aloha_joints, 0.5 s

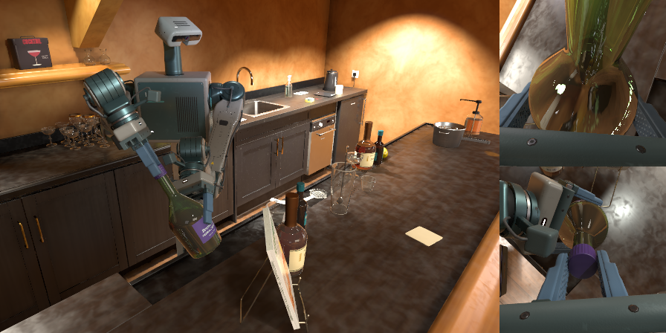R joints 86 -18 35 24 -104 110, 798 77 341, 12 48 -87, 98 7 17, 30. L joints 47 -12 86 -15 -84 -36, 818 152 202, 76 4 -65, -37 -80 -48, 95. Torso joints 863. Camera 1561 272 662, -92 3 -38, 3 100 0
[0.828, -0.217, 1.505, -0.262, -1.465, -0.630, 0.86, 1.501, -0.307, 0.618, 0.426, -1.812, 1.928, 0.28, 0.863]

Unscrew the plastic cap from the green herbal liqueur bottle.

[0.866, -0.173, 1.482, -0.130, -1.551, -0.742, 0.77, 1.503, -0.306, 0.623, 0.428, -1.828, 0.689, 0.00, 0.864]
